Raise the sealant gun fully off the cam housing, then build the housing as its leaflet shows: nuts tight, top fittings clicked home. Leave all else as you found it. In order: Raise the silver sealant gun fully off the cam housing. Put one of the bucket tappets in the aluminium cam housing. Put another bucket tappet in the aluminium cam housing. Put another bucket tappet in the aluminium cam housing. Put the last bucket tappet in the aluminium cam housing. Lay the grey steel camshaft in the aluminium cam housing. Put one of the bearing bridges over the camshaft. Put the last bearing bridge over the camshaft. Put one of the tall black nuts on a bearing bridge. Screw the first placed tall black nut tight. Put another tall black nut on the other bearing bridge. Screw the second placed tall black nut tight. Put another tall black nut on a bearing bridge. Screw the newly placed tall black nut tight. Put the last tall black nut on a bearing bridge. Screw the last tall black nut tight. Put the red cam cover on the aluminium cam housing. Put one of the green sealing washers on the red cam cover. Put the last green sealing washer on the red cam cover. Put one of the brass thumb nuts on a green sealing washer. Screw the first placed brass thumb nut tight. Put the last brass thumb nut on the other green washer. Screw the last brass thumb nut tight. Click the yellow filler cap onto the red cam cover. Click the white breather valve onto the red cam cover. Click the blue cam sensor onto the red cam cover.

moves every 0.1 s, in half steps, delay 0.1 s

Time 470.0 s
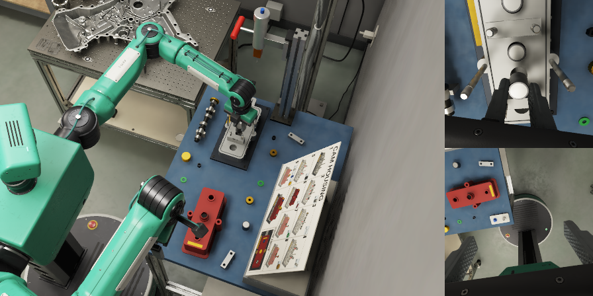C561 R468785351500600500466500406110e414771287 L515891489500600500582500443024e436831539

L497502497
L497500497
hold
hold
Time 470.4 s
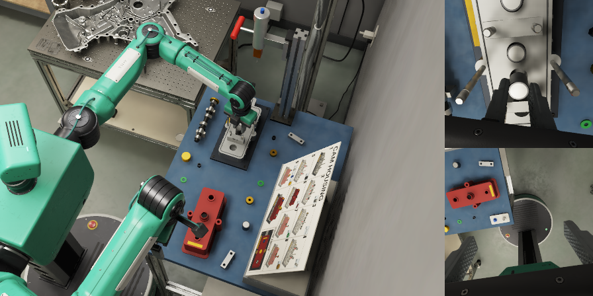C561 R468785351500600500466500406110e414771287 L515893489500600500582500443024e437831539

hold
hold
hold
L497496497
Le507494499
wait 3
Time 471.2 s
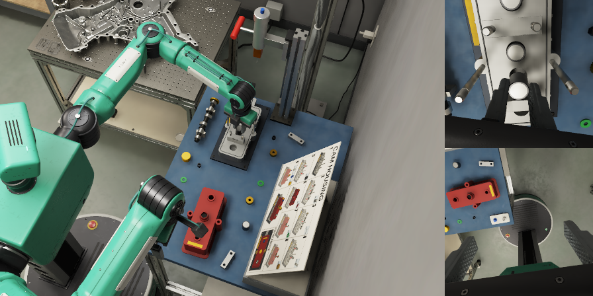C561 R468785351500600500466500406110e414770287 L515893489500600500582500443024e437830539

L497496500500502500500
L497498500
L497502500
L497506497
L497508497
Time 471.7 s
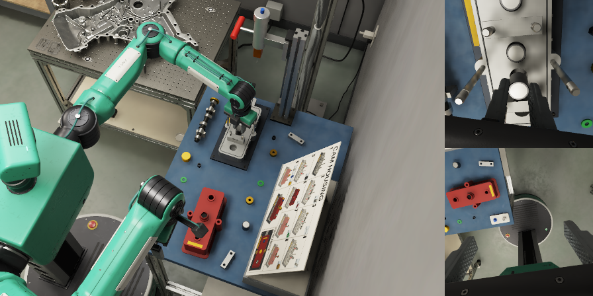C561 R468785351500600500466500406110e414770287 L515893489500600500582500442024e437830539

L497508497
L497508497
L499508499
L499508499
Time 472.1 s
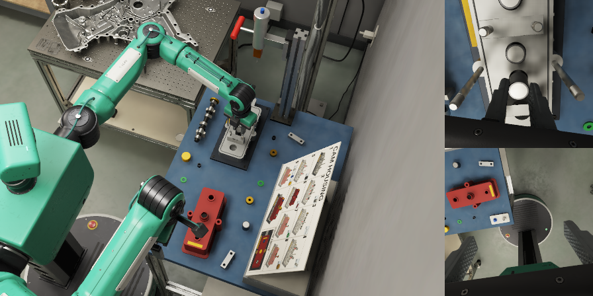C561 R468785351500600500466500406110e414770287 L515896489500600500582500442024e437830539

L499512499
L497514497
L499510499
L497506497
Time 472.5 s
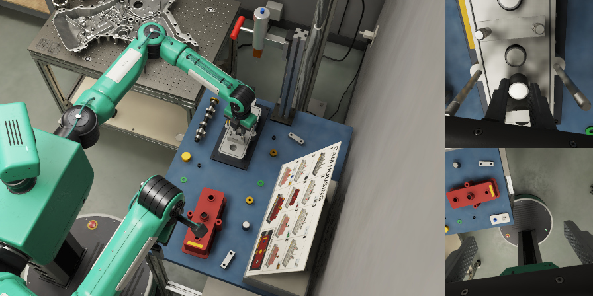C561 R468785351500600500466500406110e414770287 L515898489500600500582500442024e437831539

L497506497
L497508497
L499510496
L499508496
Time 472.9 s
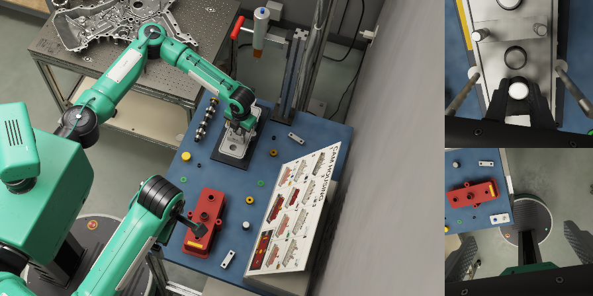C561 R468785351500600500466500406110e414770287 L515900489500600500582500442024e438831539

hold
hold
L497500497
hold
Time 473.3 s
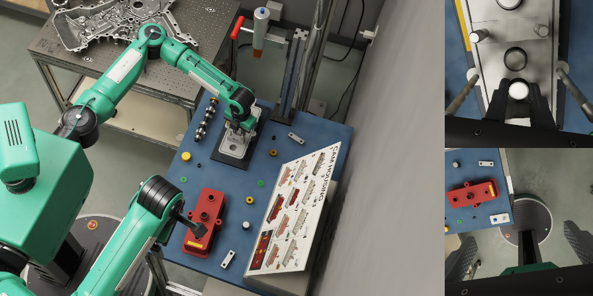C561 R468785351500600500466500406110e414770287 L515901489500600500582500442024e438831538

hold
hold
L499496499
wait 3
L497498497500500500515
L497498497500500500510
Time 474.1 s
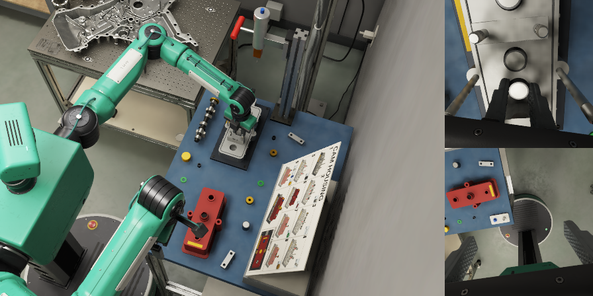C561 R468785351500600500466500406110e414770287 L515901489500600500582500442024e438831539

hold
hold
L497488500
L499468499
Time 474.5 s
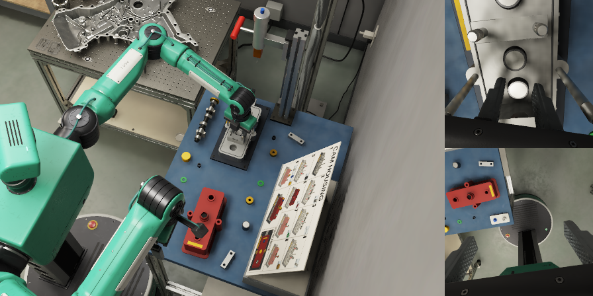C561 R468785351500600500466500406110e414770287 L515901489499600500582501442034e438831538

L497442494501502499500
L497416486501504499500
L497402475500510500500
L500400458499518501500
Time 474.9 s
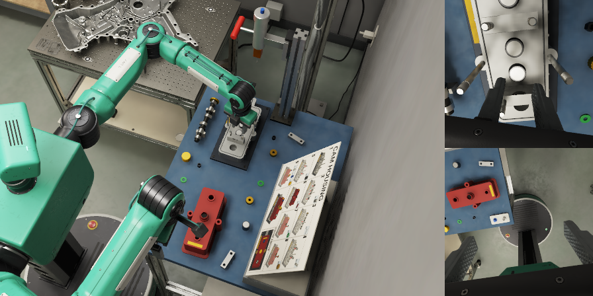C561 R468785351500600500466500406110e414770287 L515888487500600500580500441034e437830539

L501410442500524500500
L504426422500532500500
L505446407500540500512
Re501502501 L505470395500544500500e568490452
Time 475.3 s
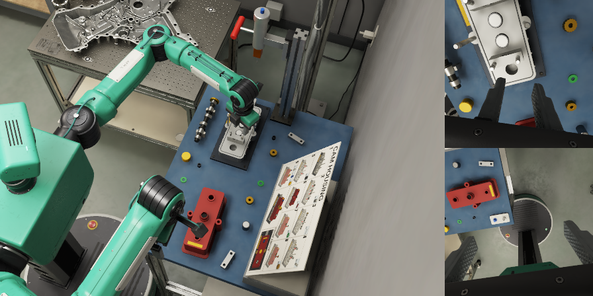C561 R468785351500600500466500406110e414770287 L516871474500600500567500426034e444829535

L504490391500546500500
L502504387500548500500
L499516390500546500500
L501526391500546500500
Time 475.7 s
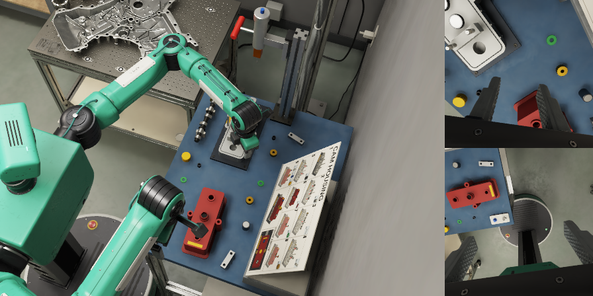C561 R468785351500600500466500406110e414770287 L517870451500600500539500408046e458827524

L504532394500546500500e560508433
L505532395499544499500e558506428
L505532392499546499500
L504532394499546499500
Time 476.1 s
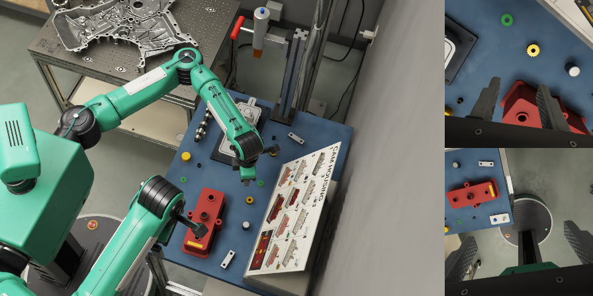C561 R468785351500600500466500406110e414770287 L519877429500600500507500400046e470829511

L502536398500544500500
L504540402500542500500
L502546415499534499500
L501548439499524499500e521516450
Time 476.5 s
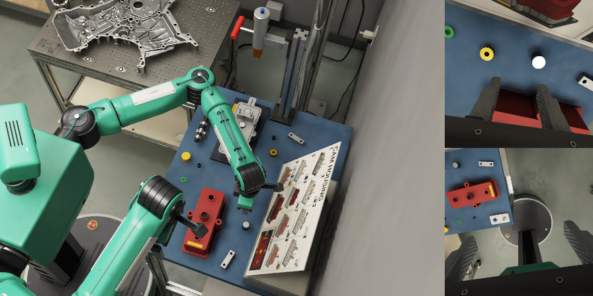C561 R468785351500600500466500406110e414770287 L520885408499600500475500403046e480833494

L498546465499516499500
L500534486
L499522496
L499508499500500500500
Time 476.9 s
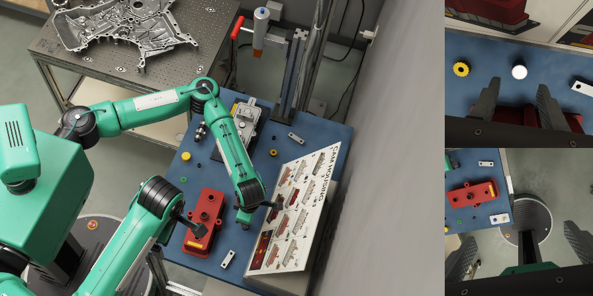C561 R468785351500600500466500406110e414770287 L520894401500600500466500406046e483836487

hold
hold
hold
L499518499
L497538497
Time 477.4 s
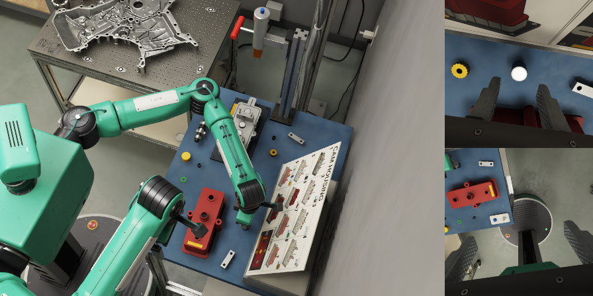C561 R468785351500600500466500406110e414770287 L520895401500600500466500406046e483837487

L497546497
L499540499
L497532500
L494520500
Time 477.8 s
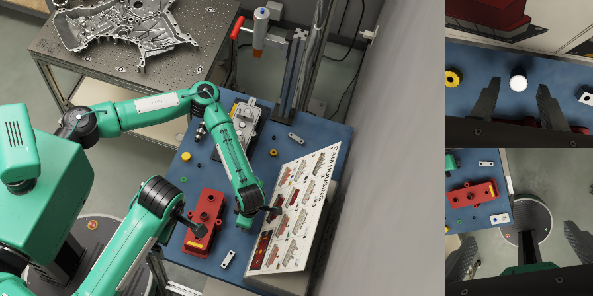C561 R468785351500600500466500406110e414770287 L521904401500600500466500406046e483841486

L496508499
hold
hold
L497498500501500499460
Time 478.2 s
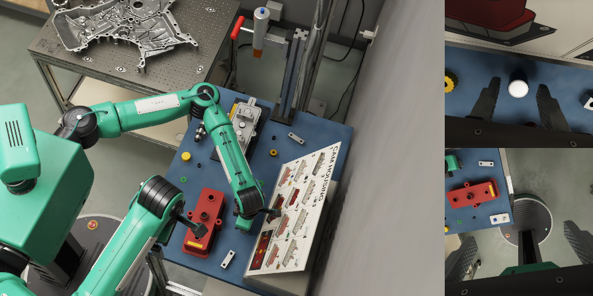C561 R468785351500600500466500406110e414770287 L520907401500600500466500406046e482842486

L497498500501500499460
L497498500500500500460
hold
hold
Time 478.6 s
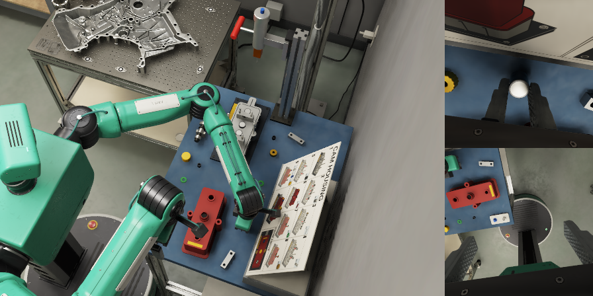C561 R468785351500600500466500406110e414770287 L520907401500600500466500406024e482842486

hold
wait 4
L496474510500496500500
L494450523500486500500
L490440552499468499500e485472544
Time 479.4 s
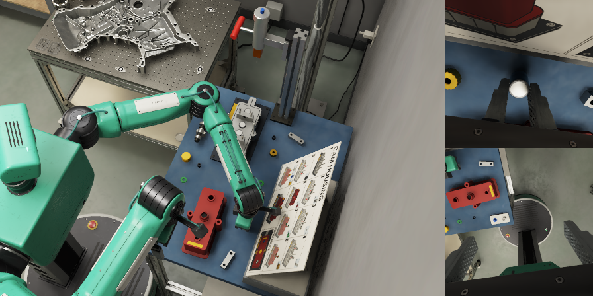C561 R468785351500600500466500406110e414770287 L520904403500600500468500405024e482842487

L483448579500450500500e471472569
L482458601500440500500
L482468609500436500500
L482476609501434501500
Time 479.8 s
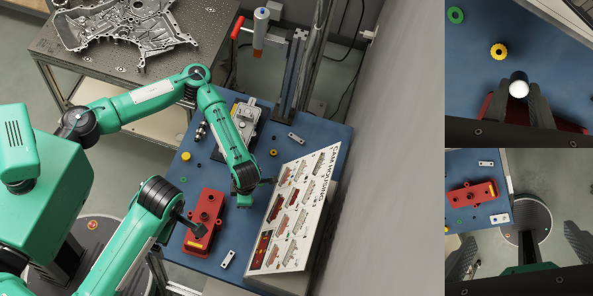C561 R468785351500600500466500406110e414770287 L517894420501600499503499400024e476836501

L482480606501432501500
L482480603500434500500
L481480602500436500500
L482478601501438501500
